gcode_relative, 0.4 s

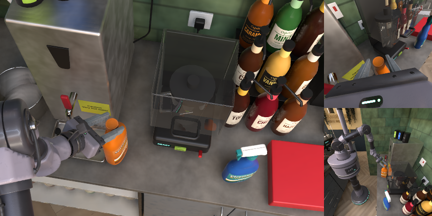R 390 392 249, 81 14 -57, 17 -99 0, 52. Camera 207 -32 1303, 29 33 -90, 81 -59 4

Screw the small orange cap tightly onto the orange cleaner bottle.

G91 G1 X0.1 Y0.6 Z-0.1 A-0.1 B0.4 C31.3 S52.5
